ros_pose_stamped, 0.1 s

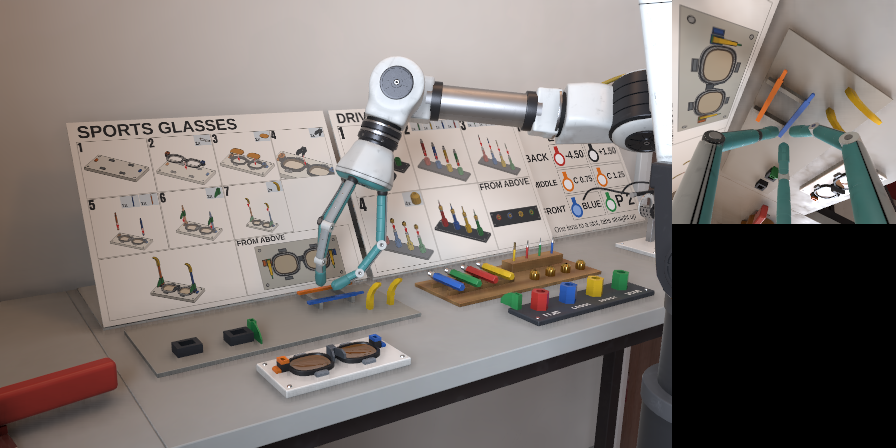R 525 68 49, 1 40 -92, -100 3 0, 16, tips 0 -14 200, 13 7 200, -13 7 200. Camera -278 584 369, 81 -54 -24, -55 -83 0
pose: {position: {x: 0.5249, y: 0.0677, z: 0.0493}, orientation: {x: -0.681, y: 0.702, z: 0.143, w: 0.149}}
gripper: {position: 0.0160}
thumb: {thumb_x: 0.0000, thumb_y: -0.0144, thumb_z: 0.1995}
index: {index_x: 0.0126, index_y: 0.0072, index_z: 0.1996}
middle: {middle_x: -0.0126, middle_y: 0.0069, middle_z: 0.1996}

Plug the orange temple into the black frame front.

pose: {position: {x: 0.5521, y: 0.0511, z: 0.0481}, orientation: {x: -0.543, y: 0.804, z: 0.195, w: 0.143}}
gripper: {position: 0.0162}
thumb: {thumb_x: 0.0000, thumb_y: -0.0146, thumb_z: 0.1999}
index: {index_x: 0.0122, index_y: 0.0076, index_z: 0.1997}
middle: {middle_x: -0.0129, middle_y: 0.0070, middle_z: 0.1997}
